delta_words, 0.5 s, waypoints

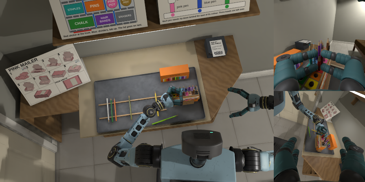R 328 1411 506, -87 45 20, -5 -49 87, 112, tips 19 -66 131, 19 66 131, -19 66 131, -19 -66 131. L 98 1581 642, 86 1 51, 51 0 -86, 5, tips 19 11 108, 19 -11 108, -19 -11 108, -19 11 108. Base. Camera 1729, -10 92 38, 99 10 0

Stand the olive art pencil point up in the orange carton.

R right 0 tipaway 0i500500500m500500500r500500499 L left 55 up 22 near 16 tipnear 4 cw 13 tipleft 16 open 2t500501501i500499501m500499501r500502501 B500500500
